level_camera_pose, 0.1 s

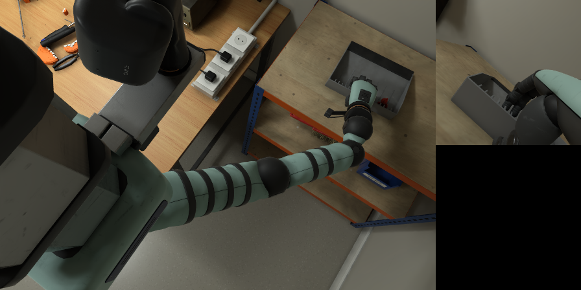R 431 966 471, 17 91 38, 33 -42 85, 38, tips 15 19 124, 23 73 125, 5 72 125, -13 72 122, -33 73 109. Base. Camera 1147, -2 96 29, 100 2 0
R608742368517591538533458585038t500500500i500500500m500500500r500500500l500500500 B500500500

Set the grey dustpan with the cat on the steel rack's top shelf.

R608741368i500501500m500501500r500502500l500501500
